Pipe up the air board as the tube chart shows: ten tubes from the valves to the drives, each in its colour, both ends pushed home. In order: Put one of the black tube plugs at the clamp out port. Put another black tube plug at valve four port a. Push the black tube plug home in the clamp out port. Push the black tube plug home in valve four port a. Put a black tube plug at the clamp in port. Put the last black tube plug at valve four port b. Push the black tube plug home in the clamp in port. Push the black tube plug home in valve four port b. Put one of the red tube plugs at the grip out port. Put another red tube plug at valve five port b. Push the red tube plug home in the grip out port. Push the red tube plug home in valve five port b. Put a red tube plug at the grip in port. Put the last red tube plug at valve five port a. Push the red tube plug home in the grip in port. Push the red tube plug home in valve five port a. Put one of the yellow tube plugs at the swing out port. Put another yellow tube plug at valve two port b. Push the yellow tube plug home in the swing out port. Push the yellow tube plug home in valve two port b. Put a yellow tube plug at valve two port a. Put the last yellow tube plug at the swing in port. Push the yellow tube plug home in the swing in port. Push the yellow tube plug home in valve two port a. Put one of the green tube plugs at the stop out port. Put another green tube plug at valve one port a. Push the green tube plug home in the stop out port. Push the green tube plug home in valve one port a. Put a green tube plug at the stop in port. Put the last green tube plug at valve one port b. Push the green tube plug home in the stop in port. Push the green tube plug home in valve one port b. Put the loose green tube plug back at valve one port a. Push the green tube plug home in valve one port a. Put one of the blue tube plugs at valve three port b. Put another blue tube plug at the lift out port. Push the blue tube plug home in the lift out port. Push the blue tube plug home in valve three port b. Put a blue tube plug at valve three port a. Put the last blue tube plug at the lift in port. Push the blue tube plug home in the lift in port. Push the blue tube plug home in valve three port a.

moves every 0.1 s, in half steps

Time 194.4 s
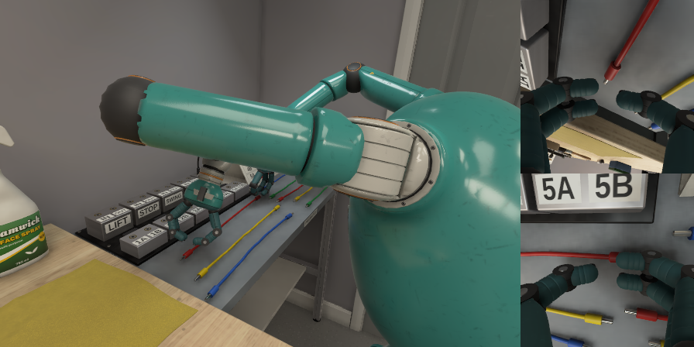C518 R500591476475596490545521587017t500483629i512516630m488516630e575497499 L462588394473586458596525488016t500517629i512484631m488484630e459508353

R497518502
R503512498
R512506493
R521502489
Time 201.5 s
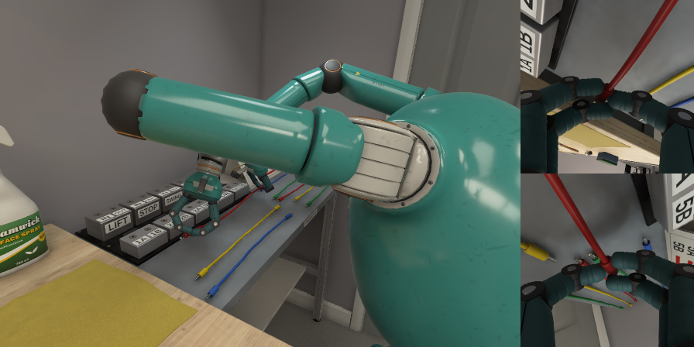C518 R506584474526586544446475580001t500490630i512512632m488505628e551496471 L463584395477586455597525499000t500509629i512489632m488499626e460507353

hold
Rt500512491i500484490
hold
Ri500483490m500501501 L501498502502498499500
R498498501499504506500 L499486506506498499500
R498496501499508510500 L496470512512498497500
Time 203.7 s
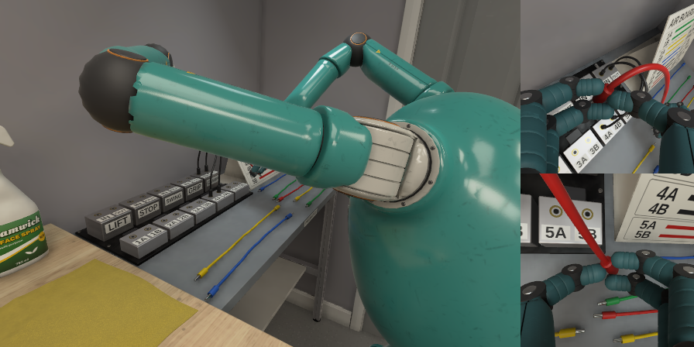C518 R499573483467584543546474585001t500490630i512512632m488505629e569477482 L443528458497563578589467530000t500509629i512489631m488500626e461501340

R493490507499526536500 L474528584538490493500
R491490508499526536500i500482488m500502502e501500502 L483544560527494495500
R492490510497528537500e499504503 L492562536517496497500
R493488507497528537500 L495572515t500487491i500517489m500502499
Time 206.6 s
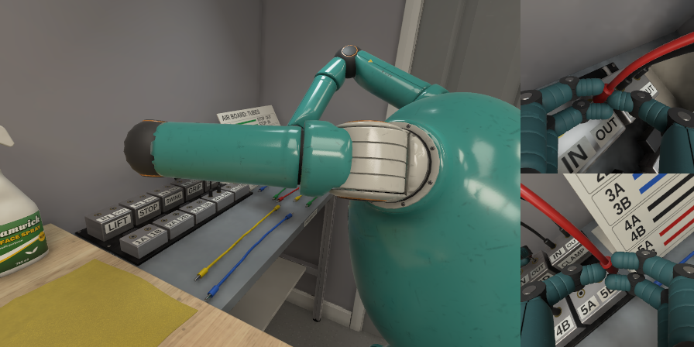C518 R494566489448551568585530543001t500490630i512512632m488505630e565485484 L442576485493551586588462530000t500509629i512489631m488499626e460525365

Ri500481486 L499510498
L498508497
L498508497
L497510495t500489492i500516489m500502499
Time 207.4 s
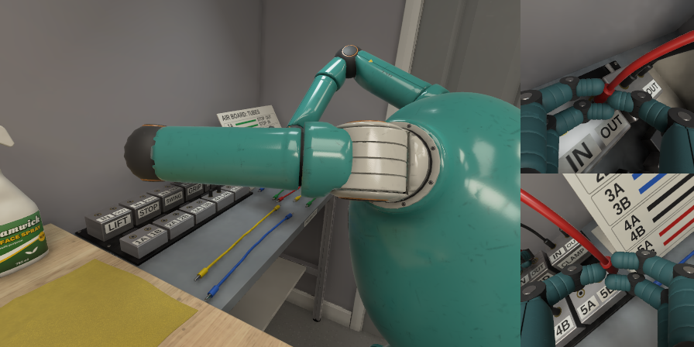C518 R494566489448551568585530543001t500490630i512512632m488505630e565485484 L441578485493550586588462529000t500509629i512489631m488500626e460527364

hold
hold
L497512495
L497514495
L498514497
L498516497
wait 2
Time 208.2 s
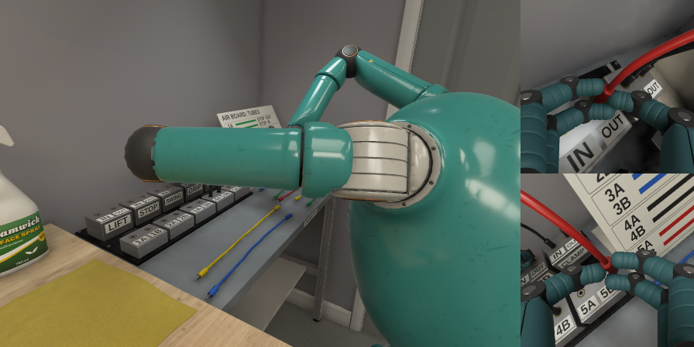C518 R494566489447551568585530543001t500490630i512512632m488505630e565485484 L441578485493550586588462529000t500509629i512489631m488500626e460527364

L498512497t500493495i500510494m500501499
L498508497t500499500i500501500m500499500
Lt500502500i500499500m500498500
L498506497497502502500t500503500i500497500m500496500
L498502497491508512500t500504500i500496500m500495501
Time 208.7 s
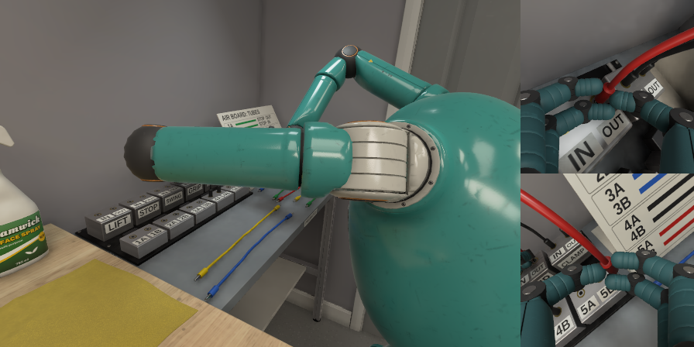C518 R494566489448551568585530543001t500490630i512512632m488505630e565485484 L441579484493551586588463529000t500511629i512487632m488500625e459527364

L498498497484516524500t500507501i500494500m500487503
Ri500481485m500505504 L497492499480524531500t500506500i500496499m500484505
L498490501478530537500t500503500i500499499
L499492503480534540500m500494503
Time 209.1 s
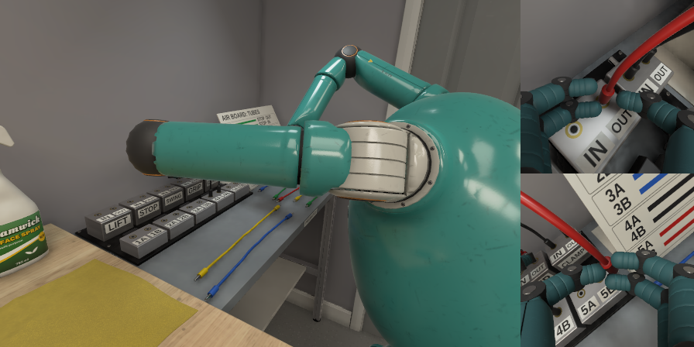C518 R494566489448551568585530543001t500490630i512512632m488505630e565485484 L440578484494561579598487517016t500517629i512483631m488486629e460525367

L500494504480536540500
L500498504485536540500
L501498506488536538500
L500500504491530531500
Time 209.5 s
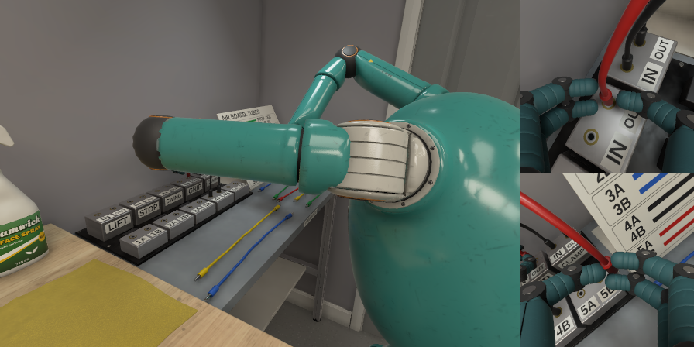C518 R494566489448551568585530543001t500490630i512512632m488505630e565485484 L441577484495569572598517490016t500517629i512484631m488484630e461524371

L500498504495522522500t500495500i500504500m500504500
L501500502497510511500t500494500i500505500m500505500
Li500505500m500505500
Lt500496500i500505500m500505500
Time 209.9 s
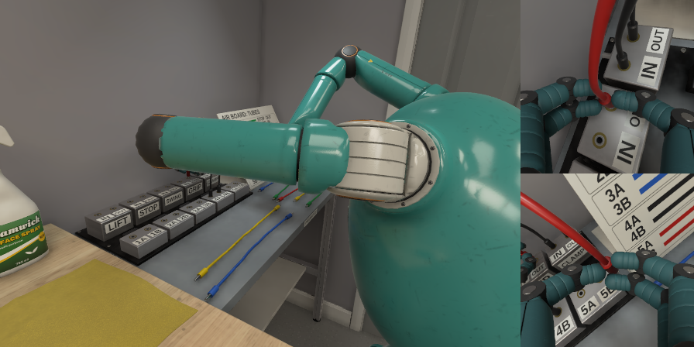C518 R494566489448551568585530543001t500490630i512512632m488505630e565485484 L441577485495570571594527480007t500512629i512488631m488488631e461523372

Lt500502500i500505500m500505500
L500502500i500505500m500500499
Li500506499m500499499
Li500506500
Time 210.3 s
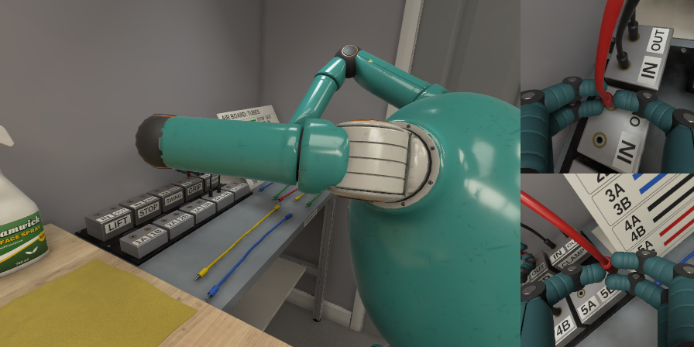C518 R494566489448551568585530543001t500490630i512512632m488505630e565485484 L441577485495570571594527480006t500514629i512492631m488489630e461523372

hold
Li500506499
Lt500496498i500503497m500503499
Lt500488494i500508494m500509496
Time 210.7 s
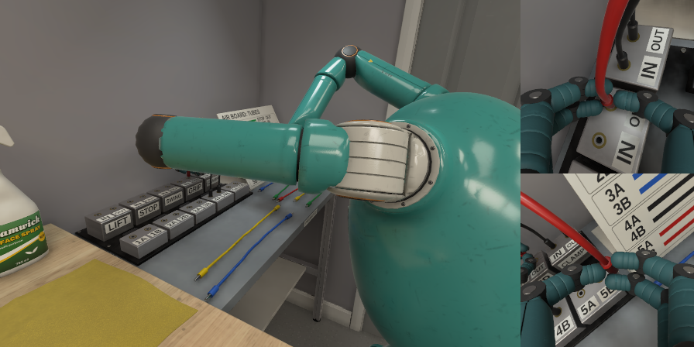C518 R494566489448551568585530543001t500490630i512512632m488505630e565485484 L441577485495570571594527480004t500514629i512497631m488489630e461524372

Lt500482489i500512491m500514492
Lt500482488i500513491m500515491
Lt500483489i500510494m500516491
Lt500487492i500506497m500514493
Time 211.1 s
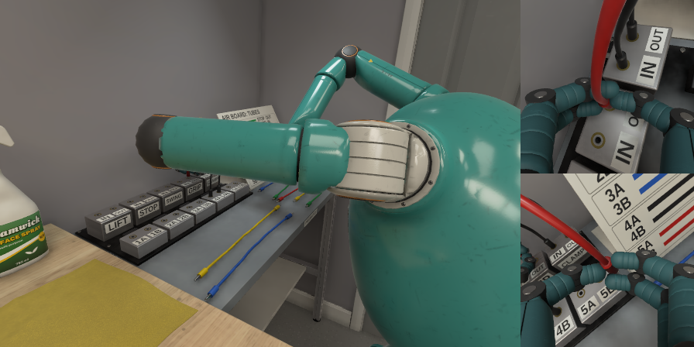C518 R494566489448551568585530543001t500490630i512512632m488505630e565485484 L441577485495570571594526480000t500511629i512502627m488488631e461524372

Lt500490494i500503498m500511495
Lt500489493i500505497m500513494
Lt500490494i500504498m500511495
L498506501t500488493i500505497m500513494
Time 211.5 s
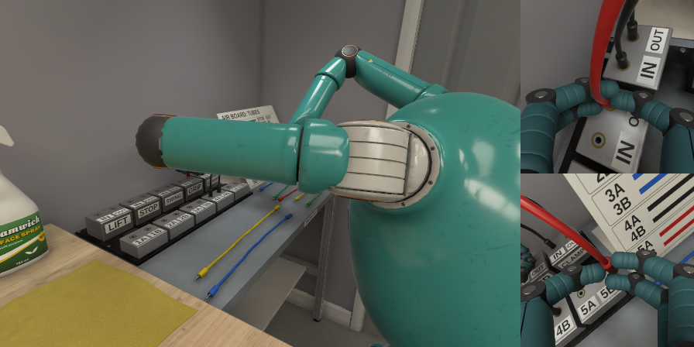C518 R494566489448551568585530543001t500490630i512512632m488505630e565485484 L441577485495570571594526480000t500511629i512502628m488489631e461524372

L500510500m500512494
L499518498
L499522498t500486491i500507495m500514492
L499526498t500485489i500508494m500516491
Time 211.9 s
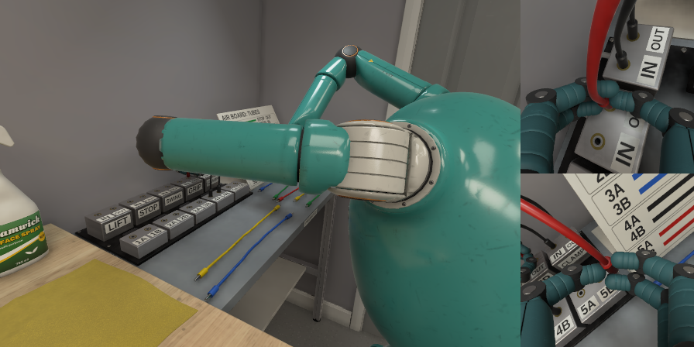C518 R494566489448551568585530543001t500490630i512512632m488505630e565485484 L441578485495570572594527480000t500510629i512502628m488488631e461524372

L499530498t500483488i500510493m500517490
L499534498t500482486i500511492m500519489
L498536497t500482487
L498530497m500519490
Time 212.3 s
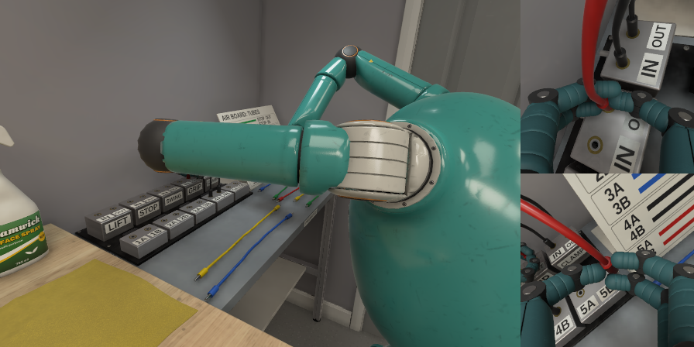C518 R494566489448551568585530543001t500490630i512512632m488505630e565485484 L441580486495569572594527480000t500509628i512504628m488488630e462526372

Li500509493
hold
R497500502
Lt500483488m500518491
L497524495t500488492i500502497m500514494
L497522495t500499498i500490501m500504498
L497516495t500507501i500483502m500497500
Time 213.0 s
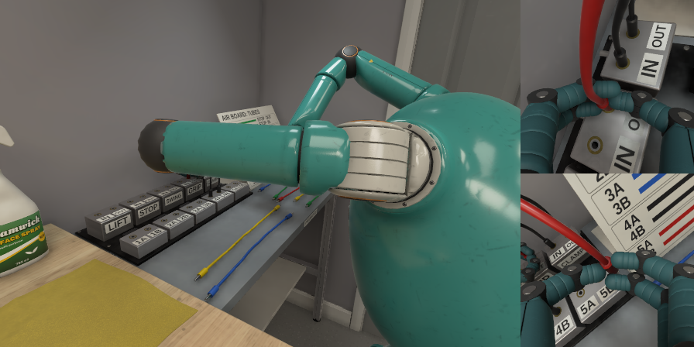C518 R494566489448551568585530543001t500490630i512512632m488505630e565485484 L441580486495569572594527480000t500509628i512502628m488488630e462526373

R496502500498500501500 L497510495t500509502m500496501e500494500
R489504497494502499500 L498498497t500509502i500481504m500496501
R483508492491502496500 L497490495t500504501i500483504m500497501
R475514490489502493500 L500486496t500501500i500489502m500499500
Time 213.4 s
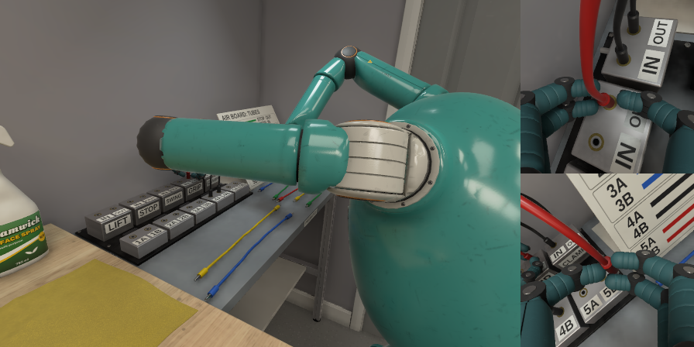C518 R492567488449554567586531541001t500490630i512512632m488505630e565486484 L441580485495570571594527480018t500518630i512483630m488484631e461524372

R471520495488502491500e489508493 L503480493i500499500
R467524499489500493500e485512491 L504476483i500504500
R464524503490500495500e486520497 L501472471t500499500
R468524506e486526500 L501468457
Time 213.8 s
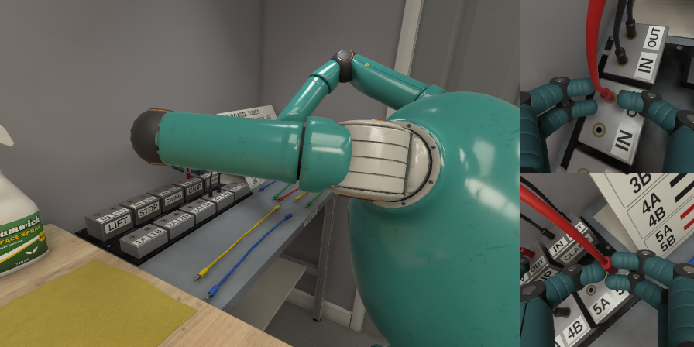C518 R485572488453562562588529538001t500490630i512512632m488505630e561489483 L441575481495570571594527480018t500518630i512482631m488483631e460521368

R475516509497500499500e490518499 L502454447i500503499
R485514507 L504444441
R491508505 L504432446i500501500
R495504503 L503410456
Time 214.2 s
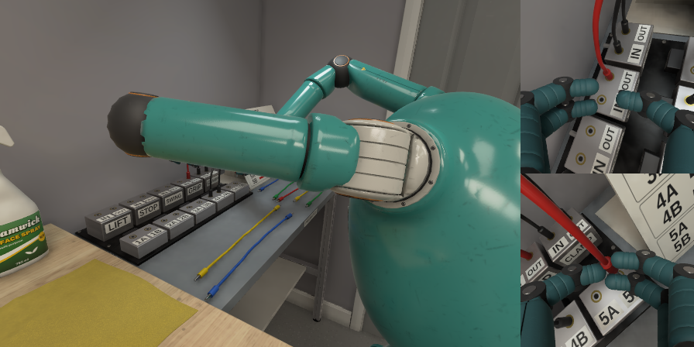C518 R481574489453563561588530537001t500490630i512512632m488505630e560492482 L442562470495570571594527480016t500517630i512484631m488483631e459513355

L503400467
L502402477
L502414485
L500434493
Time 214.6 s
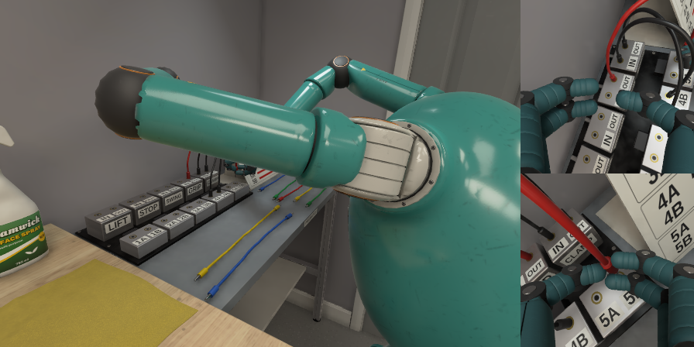C518 R481575489453563561588530537001t500490630i512512632m488505630e559492482 L442544464495570571594527480016t500517630i512484631m488483631e460505349

L500456496
L499480498e503488501
Le503490501
hold
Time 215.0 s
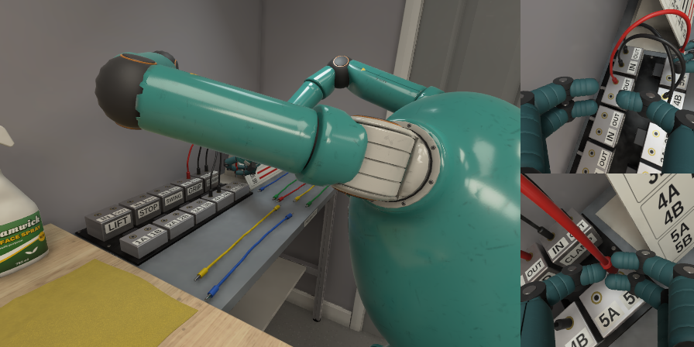C518 R481575489453563561588530537001t500490630i512512632m488505630e560492482 L442535463495570571594527480016t500517630i512484631m488483631e461502349

L501502502
hold
hold
R499504498
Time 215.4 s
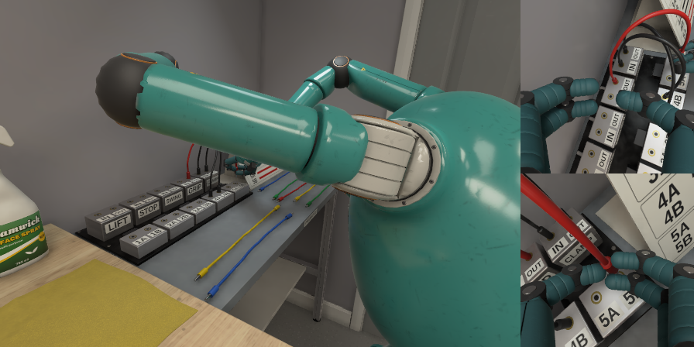C518 R481575489453563561588530537001t500490630i512512632m488505630e559492482 L442536464495570571594526480016t500517630i512484631m488483631e461502349

R497512499499500498500
R497522499496500498500
R496524500
R497520499
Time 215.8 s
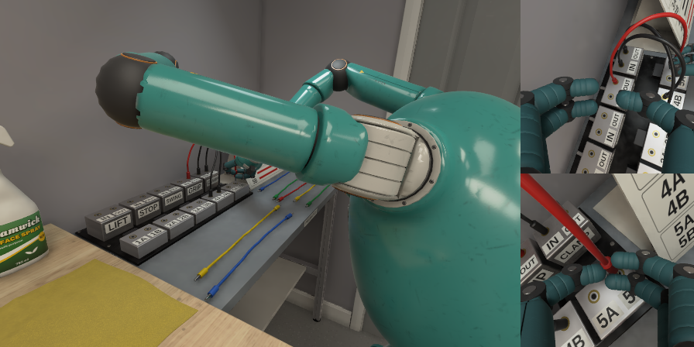C518 R480579489453565560588529537001t500490630i512512632m488505630e558495482 L442536464495570571594527480016t500517630i512484631m488483631e461502349

R500516500
R500512500
R500512500
R500512500
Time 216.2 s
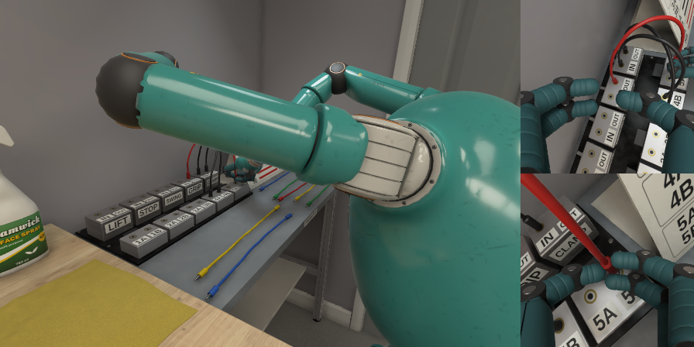C518 R480581489453565560588529537001t500490630i512512632m488505630e558497482 L442536464495570571594527480016t500517630i512484631m488483631e461502349

R498514501499500498500i500480485
R500514500t500514489i500479483m500504503
R500512500t500515488i500478482m500502503
R500508500t500517487i500477481m500501502
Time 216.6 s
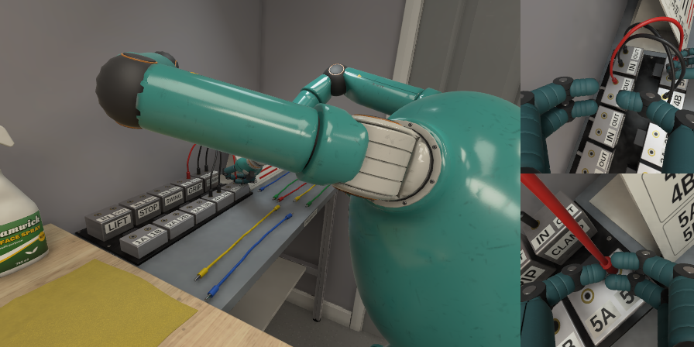C518 R480583489454565560588529537001t500490630i512512631m488505630e557498482 L442536464495570571594527480016t500517630i512484631m488483631e461502349

hold
hold
Rt500509494i500487492m500501501
R500504500t500499500i500499500m500499500
R500502500499498498500t500498500i500501500m500502500
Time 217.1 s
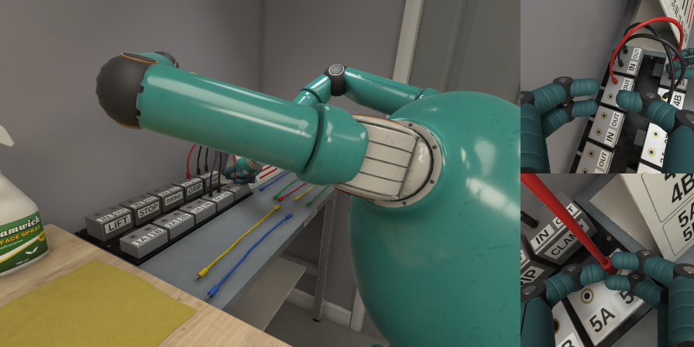C518 R480583489454565560588529537001t500490630i512511631m488504630e557498482 L442536464495570571594526480016t500517630i512484631m488483631e461502349

R500502500501496494500t500497500i500503500m500503500
R501496502507486484500t500496500i500504500m500505500
R501492502512474474500t500493500i500507500m500511501
R500490504516464464500t500495500i500505500
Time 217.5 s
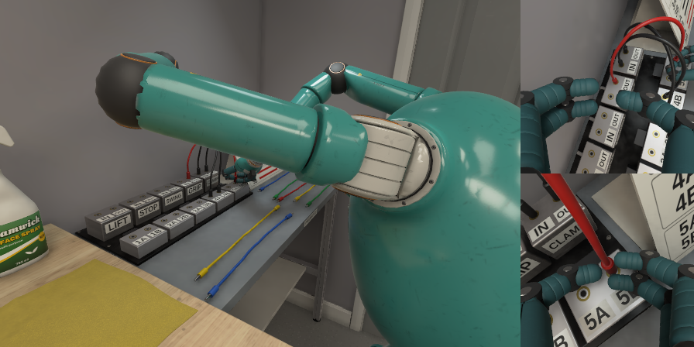C518 R480582489455567558587517547010t500485630i512516632m488509630e558496482 L442536464495570571594526480016t500517630i512484631m488483631e461502349

R500492504520460460500t500498500i500501499
R498494504525458461500
R497496502526458465500i500498499e492482479
R497496502521466473500
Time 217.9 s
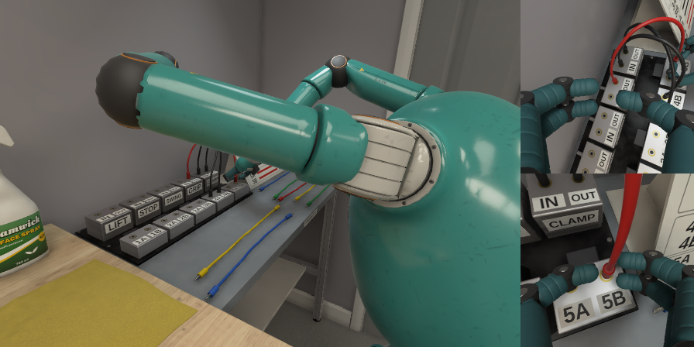C518 R480581490456570556568485572016t500483630i512517631m488516631e557491479 L442536464495570571594526480016t500517630i512484631m488483631e461502349

R497496502516476481500t500506500i500496500m500496500
R498500501510488489500t500505500i500495500m500495500
R499502498502496496500i500495500m500495500
Rt500503500i500495500m500495500
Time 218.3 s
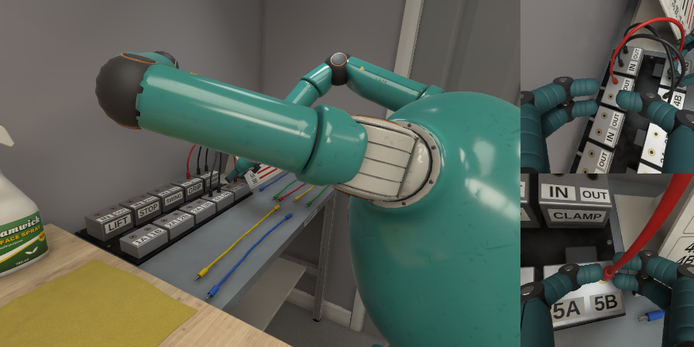C518 R480581490457570557558473577008t500487630i512513631m488513631e556490477 L442536464495570571594527480016t500517630i512484631m488483631e461502349

Rt500503500i500495500m500495500
Rt500499500i500495500m500500499
Ri500494499m500500499
Ri500494499
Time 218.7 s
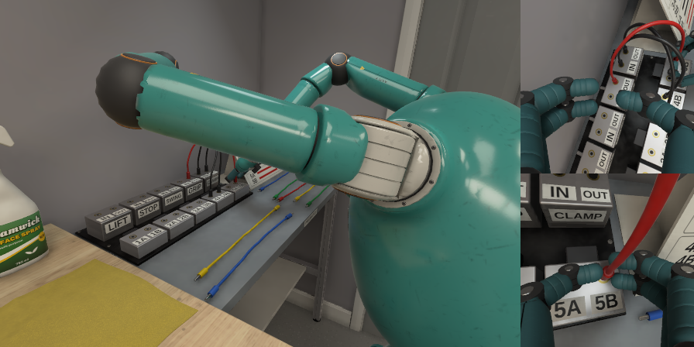C518 R480581490456570556558474577006t500487630i512509631m488511631e557490477 L442536464495570571594527480016t500517630i512484631m488483631e461502349

Rt500499499i500494499
R500504500i500494499
R500508500i500494499
R500512500t500504498i500497498m500497499
